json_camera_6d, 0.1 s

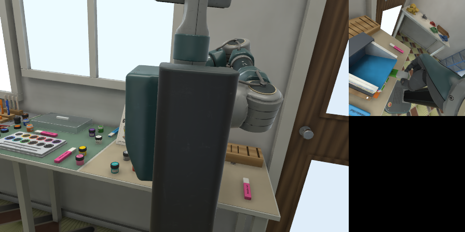R 30 88 812, -5 90 42, 97 14 -19, 11, tips 16 29 124, 15 64 126, 7 45 63, -10 43 56, -22 42 51. Base. Camera 542, 8 -95 -32
{"arm": {"position": [0.030, 0.088, 0.812], "rotation": [0.227, -0.402, 0.887, 0.973, 0.140, -0.185], "gripper": 0.011, "thumb": [0.016, 0.029, 0.124], "index": [0.015, 0.064, 0.126], "middle": [0.007, 0.045, 0.063], "ring": [-0.010, 0.043, 0.056], "little": [-0.022, 0.042, 0.051]}, "base": [0.000, 0.000, 0.000]}

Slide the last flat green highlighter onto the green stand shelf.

{"arm": {"position": [0.033, 0.096, 0.835], "rotation": [0.226, -0.405, 0.886, 0.973, 0.141, -0.184], "gripper": 0.000, "thumb": [0.016, 0.042, 0.121], "index": [0.017, 0.051, 0.122], "middle": [0.007, 0.045, 0.063], "ring": [-0.011, 0.043, 0.055], "little": [-0.022, 0.042, 0.051]}, "base": [0.000, 0.000, 0.000]}
